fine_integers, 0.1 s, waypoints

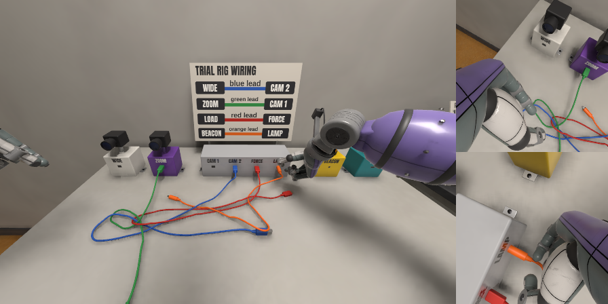R 608 -174 78, 35 72 -59, 16 -67 -72, 11, tips 17 29 106, 18 66 107, 7 44 74, -10 41 66. L 417 337 243, 5 -66 -75, -61 -62 50, 10, tips 15 -29 124, 15 -65 126, 6 -43 74, -10 -40 66. Base. Camera 202 0 393, 85 1 -52, 1 -100 0
60795,-17428,7806,-22534,-45,-4998,1077,1714,2885,10624,1757,6558,10738,662,4367,7372,-1029,4065,6557,41671,33749,24270,23262,-7640,3583,999,1466,-2917,12445,1529,-6514,12554,622,-4318,7389,-1002,-4021,6584,0,0,0

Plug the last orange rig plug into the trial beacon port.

59841,-15168,8610,-22969,-1115,-4769,1157,1722,2895,10624,1704,6576,10726,661,4353,7312,-1034,4113,6515,41654,33786,24150,23209,-7600,3489,1051,1459,-2952,12406,1516,-6483,12550,606,-4331,7360,-1004,-4012,6559,-38,-39,-1
